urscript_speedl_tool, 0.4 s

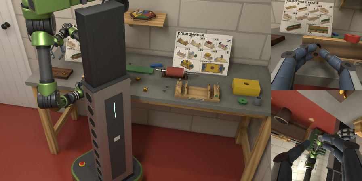R -571 910 1651, 1 67 -74, 89 34 31, 26, tips 0 -22 146, 12 21 147, -12 21 147. L -364 1057 1537, 17 0 99, 99 0 -17, 7, tips 0 13 145, 12 -8 146, -12 -13 147. Base. Camera 1102, 0 59 81, 100 1 0

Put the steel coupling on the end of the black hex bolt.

speedl(in_tool([0.000, 0.000, 0.000, 0.00, 0.00, 0.00]), a=5) # right
rq_move(203) # right
set_thumb([0.000, 0.000, 0.000]) # right
set_index([0.000, 0.000, 0.000]) # right
set_middle([0.000, 0.000, 0.000]) # right
speedl(in_tool([0.001, 0.001, 0.011, -0.02, 0.00, 0.00]), a=5) # left
rq_move(255) # left
set_thumb([0.000, 0.000, 0.000]) # left
set_index([0.000, 0.000, 0.000]) # left
set_middle([0.000, 0.000, 0.000]) # left
set_base([0.000, 0.000, 0.000])
